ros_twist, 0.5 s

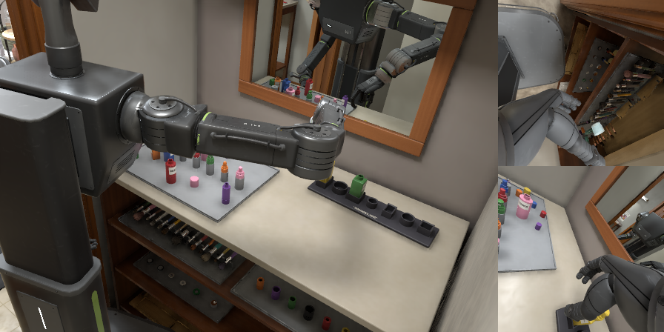R 477 -458 973, 1 -1 -100, 89 45 0, 45, tips 13 11 105, 20 68 106, 5 68 105, -8 34 55, -18 33 50. L 146 114 714, 64 -73 22, -5 25 97, 81, tips 13 10 103, 18 -89 104, 3 -90 105, -11 -90 102, -24 -88 86. Base. Camera -605 -594 1621, 80 23 -56, 32 -94 8

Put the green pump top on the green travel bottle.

right_twist: {linear: {x: -0.025, y: 0.208, z: -0.019}, angular: {x: 0.00, y: 0.00, z: 0.36}}
right_gripper: {position: 0.045}
right_thumb: {thumb_x: 0.000, thumb_y: 0.000, thumb_z: 0.000}
right_index: {index_x: 0.000, index_y: 0.000, index_z: 0.000}
right_middle: {middle_x: 0.000, middle_y: 0.000, middle_z: 0.000}
right_ring: {ring_x: 0.000, ring_y: 0.000, ring_z: 0.000}
right_little: {little_x: 0.000, little_y: 0.000, little_z: 0.000}
left_twist: {linear: {x: 0.000, y: 0.000, z: 0.000}, angular: {x: 0.00, y: 0.00, z: 0.00}}
left_gripper: {position: 0.081}
left_thumb: {thumb_x: 0.000, thumb_y: 0.000, thumb_z: 0.000}
left_index: {index_x: 0.000, index_y: 0.000, index_z: 0.000}
left_middle: {middle_x: 0.000, middle_y: 0.000, middle_z: 0.000}
left_ring: {ring_x: 0.000, ring_y: 0.000, ring_z: 0.000}
left_little: {little_x: 0.000, little_y: 0.000, little_z: 0.000}
cmd_vel: {linear: {x: 0.000, y: 0.000}, angular: {z: 0.000}}
